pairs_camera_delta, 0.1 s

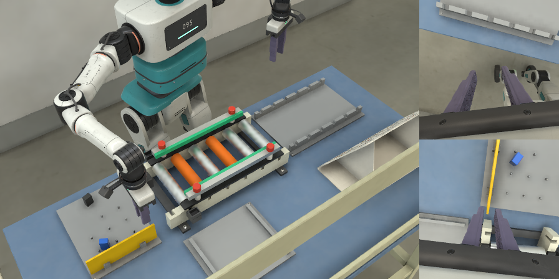R -191 219 1305, 3 67 74, -55 -60 57, 22. L 262 -335 1776, 2 68 74, -55 62 -55, 52. Base. Camera 1248, -2 -68 -74

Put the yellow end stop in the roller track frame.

R: position x=-35 y=+25 z=-9 rotation rx=-0.3 ry=-0.2 rz=+0.2 | L: position x=+0 y=+0 z=+0 rotation rx=+0.1 ry=+0.0 rz=+0.0 grip=-1 | base forward=+0 left=+0 turn_left=+0.0
